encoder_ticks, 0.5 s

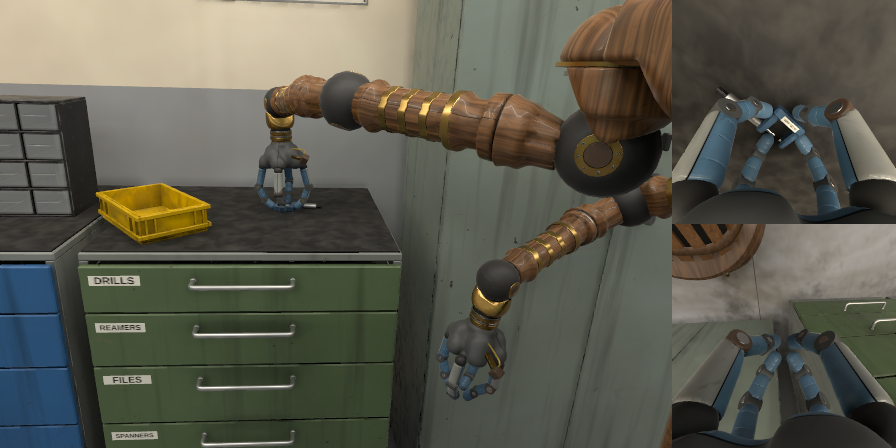R joints -15 68 -109 99 54 -74 78, 336 299 680, 12 12 -99, 70 70 17, 20, tips 0 -20 179, 20 0 179, 0 20 179, -19 0 179. L joints 50 96 -109 37 112 -84 -26, 790 699 971, 1 -5 -100, -98 17 -2, 48, tips 0 31 179, 36 0 179, 0 -37 179, -39 0 179. Torso joints 274. Camera -518 647 1344, 95 -7 -31, -6 -100 3
1882,2822,813,3178,2667,1200,2938,20,0,-20,179,20,0,179,0,20,179,-19,0,179,2621,3146,805,2465,3324,1095,1752,48,0,31,179,36,0,179,0,-37,179,-39,0,179,274

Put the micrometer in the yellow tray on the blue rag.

1882,2822,813,3178,2667,1200,2938,21,0,-20,179,20,0,179,0,20,179,-20,0,179,2620,3145,805,2464,3324,1095,1751,36,0,24,177,31,0,177,0,-28,176,-34,0,177,274
